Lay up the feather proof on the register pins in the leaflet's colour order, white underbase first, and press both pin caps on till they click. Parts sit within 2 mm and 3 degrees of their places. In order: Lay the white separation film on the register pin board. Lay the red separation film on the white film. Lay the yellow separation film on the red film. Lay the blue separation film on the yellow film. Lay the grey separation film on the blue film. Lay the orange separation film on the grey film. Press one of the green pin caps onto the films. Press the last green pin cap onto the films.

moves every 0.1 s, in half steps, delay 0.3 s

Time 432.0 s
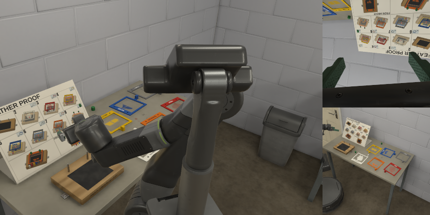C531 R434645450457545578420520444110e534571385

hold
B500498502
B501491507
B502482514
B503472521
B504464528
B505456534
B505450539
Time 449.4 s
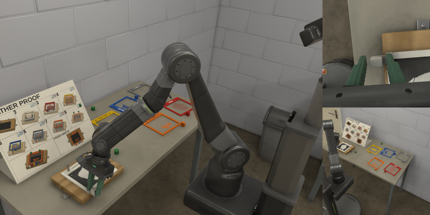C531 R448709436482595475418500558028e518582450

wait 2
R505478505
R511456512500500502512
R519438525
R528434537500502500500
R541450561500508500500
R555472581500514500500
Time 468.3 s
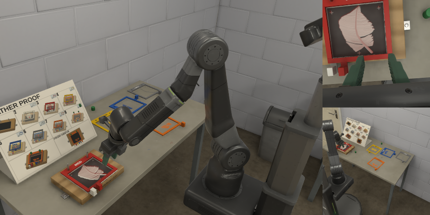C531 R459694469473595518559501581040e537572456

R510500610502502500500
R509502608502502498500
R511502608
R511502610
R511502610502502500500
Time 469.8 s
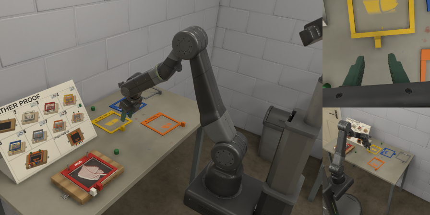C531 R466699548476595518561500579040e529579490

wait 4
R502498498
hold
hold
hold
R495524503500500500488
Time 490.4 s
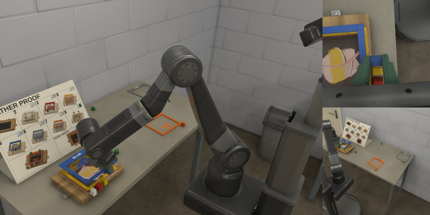C531 R460697454519594527582500443019e519582445

hold
R504500497500502502500
R503502495
R504504497500500502500
R502506500
R502508502
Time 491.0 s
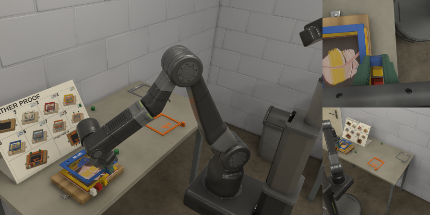C531 R460698454519594527581500442019e519582445

R502510502
R502514502
R502520500
R504524499
R504524501
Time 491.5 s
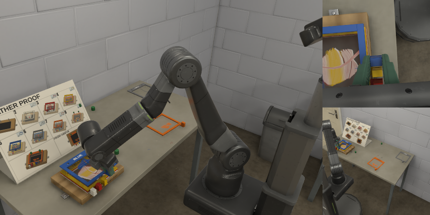C531 R460700454518594527582501442019e518583444

R504514501
hold
hold
R504500499500500500515
R504500499500500500509
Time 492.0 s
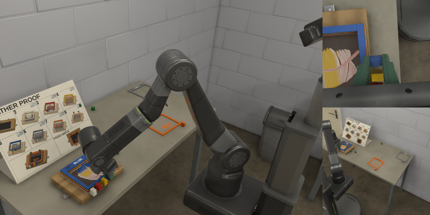C531 R460705454518594527582501442019e515585443

hold
hold
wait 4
R497478496
R494456491500500500512
R496436499
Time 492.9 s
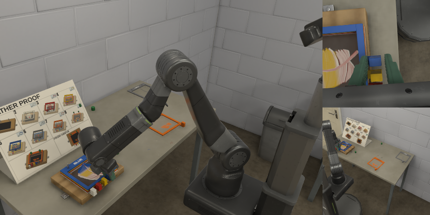C531 R460705454518594527582501442028e515585443

R499430516
R511450557500494500500
R524478591500488500500
R532494608500484500500
R532500610502478500500
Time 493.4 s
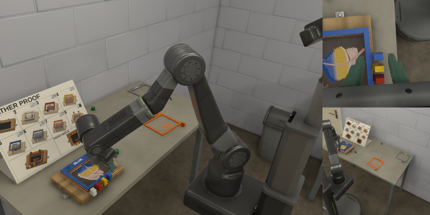C531 R459692455518595527582501443040e521581445

R532502610502476500500
R530502610502474500500
R530502610502474500500
R532502610502474500500
R532500610502472500500
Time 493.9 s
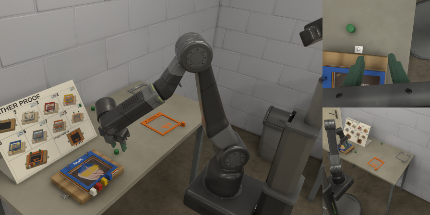C531 R467691484513594530591501459040e528576457

R532500610502472500500
R530502610502474500500
R530502610502474500500
R530502610502474500500
R532502608502474502500
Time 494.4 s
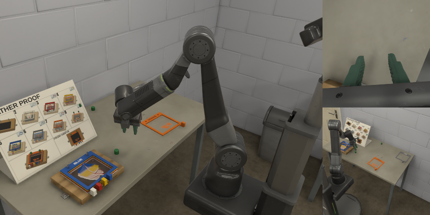C531 R476692513506594533598500483040e533573469

R532502608502474502500
R530500608502472500500
R530502608502472500500
R530502608502474500500
R530502608502474500500
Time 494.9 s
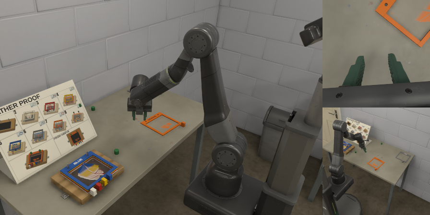C531 R485693545496594534600500510040e537574483

R530500608502474500500
R530502608502474502500
R530502608502474500500
R530502608502474500500
R531500606500474500500
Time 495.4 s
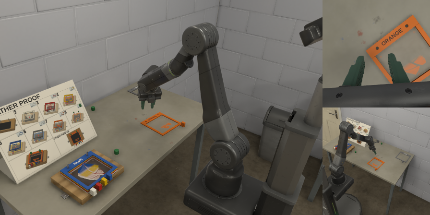C531 R492693572489594533595500531040e538576495

R531500606502474500500
R531500604502474500500
R531500604502474502500
R531500604502474502500
R529502604502474500500
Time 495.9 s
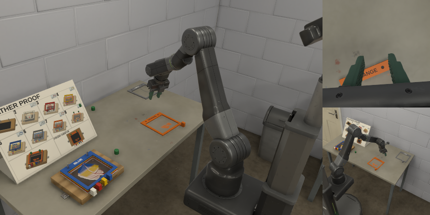C531 R500694601481594530585500553040e539583512

R529502604502474500500
R531500604500476500500
R530500602500480500500
R528506599502486502500
R522512589502492502500
